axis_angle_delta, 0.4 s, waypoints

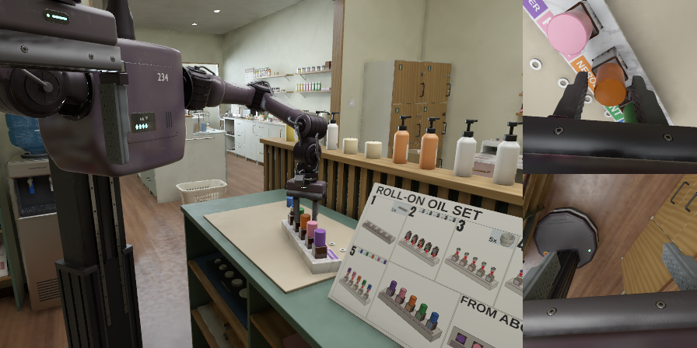R 402 -400 426, 0 0 -100, 0 -100 0, 110. L 367 371 104, 0 0 -100, -100 1 0, 45. Base. Camera 666 -571 478, -42 88 -23, 90 43 -1

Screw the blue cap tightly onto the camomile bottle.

right position: 0.0 0.0 0.0; rotation: 0.27 -0.96 0.00 0.1
left position: -0.7 1.4 4.4; rotation: 0.00 -0.02 1.00 6.6; gripper: 4.5
base: 0.0 0.0 0.0
